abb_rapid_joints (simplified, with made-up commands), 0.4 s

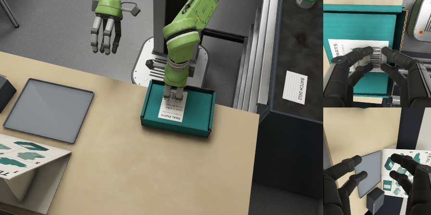R joints -15 -39 71 91 16 -87 35, 553 -106 189, 76 6 -64, 64 5 77, 51, tips 18 -34 143, 18 33 146, -18 32 146, -18 -28 147. L joints -9 7 71 25 44 -126 57, 582 124 87, 4 0 -100, -100 -7 -4, 14, tips 18 15 147, 18 -15 146, -18 -15 146, -18 15 147. Torso joints 707. Base. Camera 1036 190 841, -45 -11 -88, -26 96 2
T_ROB_R: MoveAbsJ [-15.5,-39.2,70.8,90.6,16.1,-86.5,35.3], v10, fine, tool0;
T_ROB_R: g_MoveTo 50.9;
T_ROB_R: Set_thumb [18.0,-34.4,143.1];
T_ROB_R: Set_index [18.4,32.5,146.3];
T_ROB_R: Set_middle [-18.4,32.4,146.4];
T_ROB_R: Set_ring [-18.4,-27.9,146.7];
T_ROB_L: MoveAbsJ [-8.6,6.7,71.1,25.1,44.0,-125.7,56.6], v10, fine, tool0;
T_ROB_L: g_MoveTo 14.0;
T_ROB_L: Set_thumb [18.4,15.2,146.6];
T_ROB_L: Set_index [18.4,-14.8,146.2];
T_ROB_L: Set_middle [-18.4,-14.8,146.3];
T_ROB_L: Set_ring [-18.4,15.0,146.6];
Set_torso [707.1];
Set_base [0.0,0.0,0.0];

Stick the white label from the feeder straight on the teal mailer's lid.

T_ROB_R: MoveAbsJ [-15.4,-38.6,70.7,89.9,16.2,-86.4,35.2], v10, fine, tool0;
T_ROB_R: g_MoveTo 51.3;
T_ROB_R: Set_thumb [18.1,-33.9,142.7];
T_ROB_R: Set_index [18.4,32.5,146.0];
T_ROB_R: Set_middle [-18.4,32.5,146.3];
T_ROB_R: Set_ring [-18.4,-27.8,146.0];
T_ROB_L: MoveAbsJ [-8.3,7.5,69.1,25.0,43.1,-124.1,55.4], v20, fine, tool0;
T_ROB_L: g_MoveTo 14.4;
T_ROB_L: Set_thumb [18.4,15.6,146.7];
T_ROB_L: Set_index [18.4,-15.1,146.3];
T_ROB_L: Set_middle [-18.4,-14.9,146.4];
T_ROB_L: Set_ring [-18.4,14.9,146.7];
Set_base [-0.2,0.0,0.0];
